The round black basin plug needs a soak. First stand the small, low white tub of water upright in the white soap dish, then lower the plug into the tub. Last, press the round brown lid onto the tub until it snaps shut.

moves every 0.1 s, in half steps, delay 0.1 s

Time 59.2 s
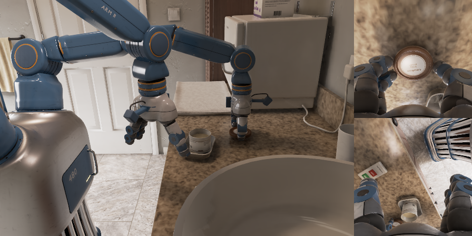C522 R483567390500600500417500556115t500428615i515571617m485570617e430470352 L545588448501600500486500401063t500545616i515459617m485460617e469519462

hold
hold
hold
hold
hold
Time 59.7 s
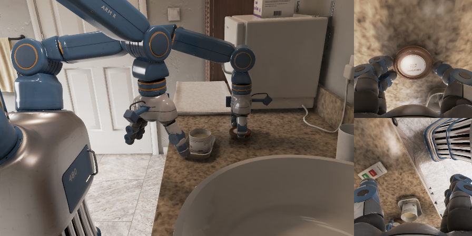C522 R483567390500600500417500556115t500428615i515571617m485570617e430470352 L545588448501600500486500401063t500545615i515458617m485459617e469519462

hold
hold
hold
hold
hold
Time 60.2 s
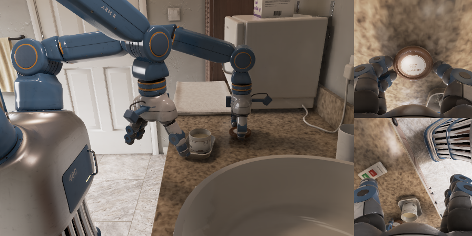C522 R483567390500600500417500556115t500428615i515571617m485570617e430470352 L545588448501600500486500401063t500545615i515458617m485459617e469519462

hold
hold
hold
hold
hold
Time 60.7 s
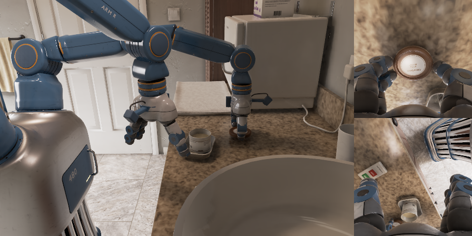C522 R483567390500600500417500556115t500428615i515571617m485570617e430470352 L545588448501600500486500401063t500545615i515458617m485459617e469519462

hold
hold
hold
hold
hold
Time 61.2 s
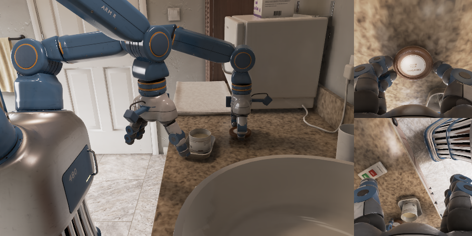C522 R483567390500600500417500556115t500428615i515571617m485570617e430470352 L545588448501600500486500401063t500545615i515458617m485459617e469519462

hold
hold
hold
hold
hold
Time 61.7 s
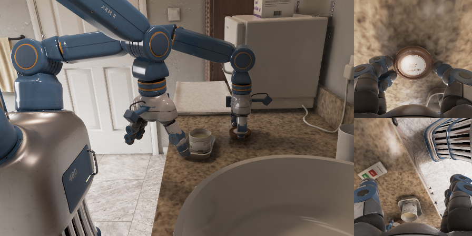C522 R483567390500600500417500556115t500428615i515571617m485570617e430470352 L545588448501600500486500401063t500545615i515458617m485459617e469519462

hold
hold
hold
hold
hold
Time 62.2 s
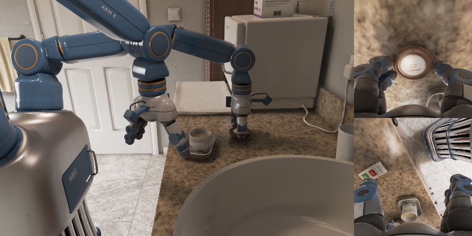C522 R483567390500600500417500556115t500428615i515571617m485570617e430470352 L545588448501600500486500401063t500545615i515458617m485459617e469519462

hold
hold
hold
hold
hold
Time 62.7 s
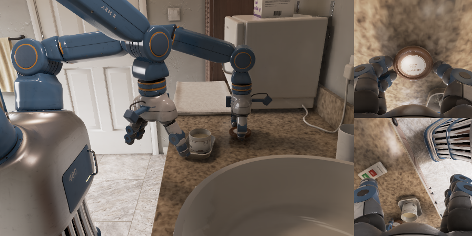C522 R483567390500600500417500556115t500428615i515571617m485570617e430470352 L545588448501600500486500401063t500545615i515458617m485459617e469519462

hold
L499496499
L497492500
L497488500
L496484499
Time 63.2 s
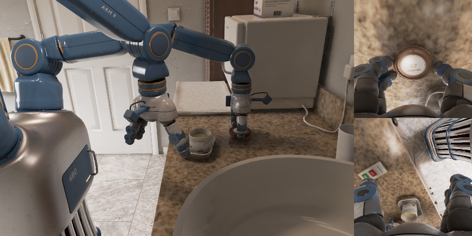C522 R483567390500600500417500556115t500428615i515571617m485570617e430470352 L544587448501600500486500401063t500545615i515458617m485459617e469518462

L492478494
L487474493
L483472491
L478470488
L472470485
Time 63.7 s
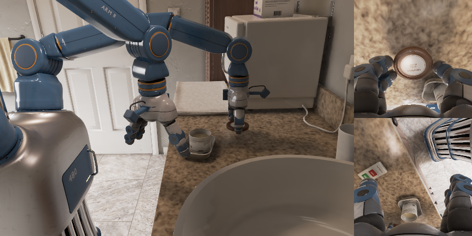C522 R483567390500600500417500556115t500428615i515571617m485570617e430470352 L541580445501600500485500401063t500545615i515458617m485459617e467507463

L469472482
L466474480
L464478480
L461480477
L458482477
